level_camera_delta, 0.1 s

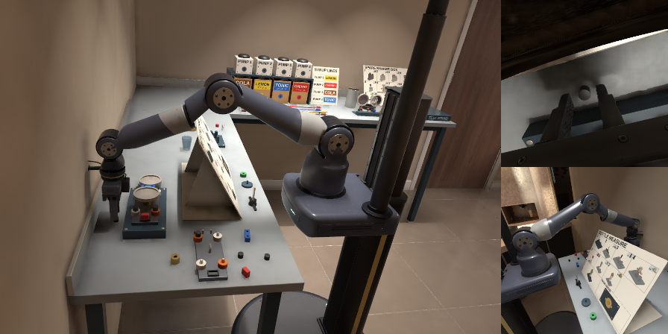R -342 645 952, 0 100 0, -20 0 98, 32. Base. Camera 676, 5 43 90, 99 -11 0

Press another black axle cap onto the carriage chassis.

R500513499500500500500 B500500500
